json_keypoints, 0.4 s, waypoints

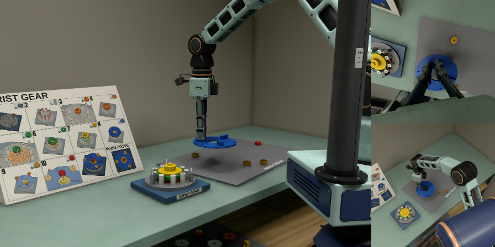R 485 295 117, 0 0 -100, 93 -37 0, 11. Base. Camera -691 492 386, 97 -12 -19, -12 -99 0
{"arm": {"points": [485.6, 294.7, 237.2, 470.9, 300.3, 117.2, 499.7, 289.0, 117.2]}, "base": [0.0, 0.0, 0.000]}

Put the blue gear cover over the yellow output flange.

{"arm": {"points": [381.6, 398.3, 239.0, 371.9, 402.3, 119.0, 390.2, 394.2, 118.9]}, "base": [-0.2, 0.0, 0.000]}
